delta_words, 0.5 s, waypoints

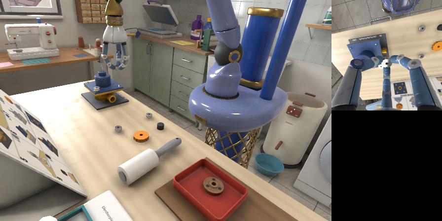R -178 236 782, 0 100 -1, 1 -1 -100, 19, tips 0 -18 146, 16 9 146, -14 8 146. Base. Camera 410, 3 48 88, 100 -6 0

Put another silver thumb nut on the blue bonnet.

R left 50 up 10 away 80 tipaway 1 ccw 15 close 15t500510495i486492493m512492493 B500500500
